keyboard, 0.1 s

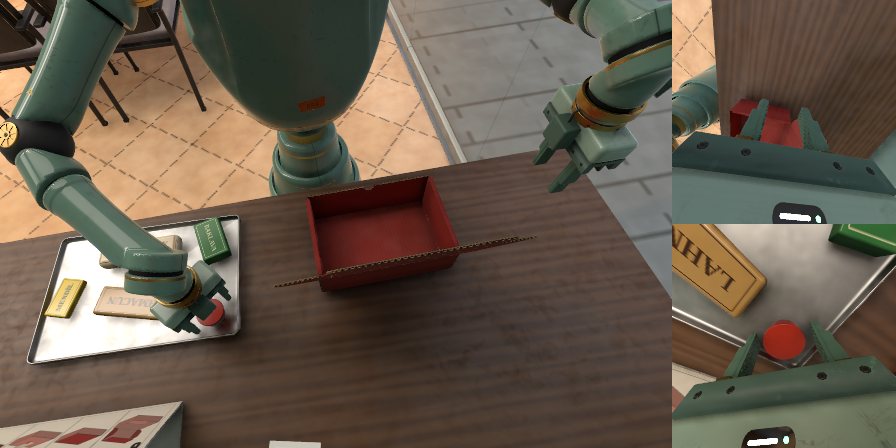R -277 659 194, 0 100 1, 61 0 79, 70. L 307 441 340, 0 100 4, 17 4 -98, 43. Base. Camera 1482, -4 86 50, 100 5 0

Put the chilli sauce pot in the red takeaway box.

R> x3
